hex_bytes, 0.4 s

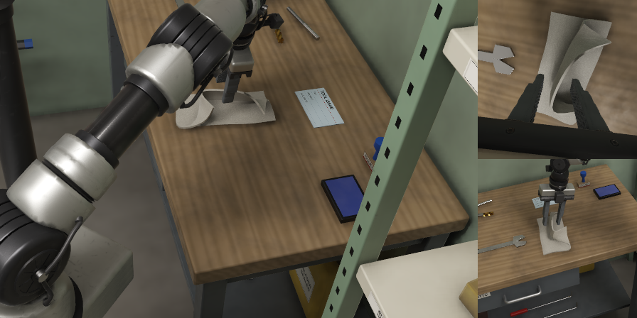R 60 980 1155, -6 97 22, 28 23 -93, 45. Camera 1868, 7 72 69, 100 -9 0

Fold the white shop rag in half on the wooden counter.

7FA8527C4800800800A62
